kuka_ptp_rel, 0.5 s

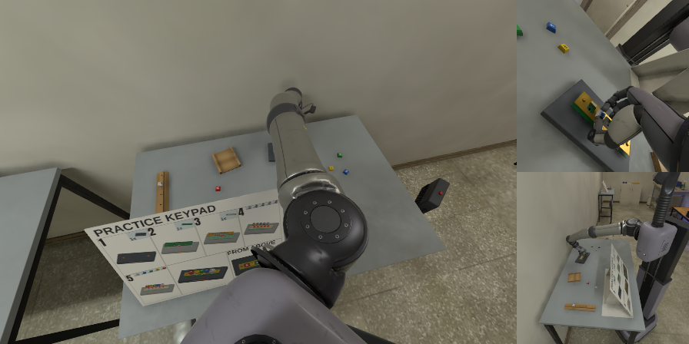R joints 79 40 -38 34 -139 97 -15, 302 -517 23, -6 1 -100, -65 75 5, 10, tips 14 23 89, 15 54 90, 5 37 56, -8 35 51. Torso joints 840. Base. Head -50 60. Camera 94 -54 677, 33 -38 -86, -76 -65 0

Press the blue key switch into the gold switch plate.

PTP_REL {A1 7.56, A2 -2.55, A3 -2.66, A4 12.12, A5 -0.49, A6 -6.83, A7 -5.67}
GRIP(2.7)
SET_thumb({thumb_x 0.6, thumb_y 6.3, thumb_z 1.0})
SET_index({index_x 1.1, index_y -7.7, index_z 0.2})
SET_middle({middle_x 0.0, middle_y -1.0, middle_z 7.0})
SET_ring({ring_x 0.0, ring_y -0.5, ring_z 4.7})
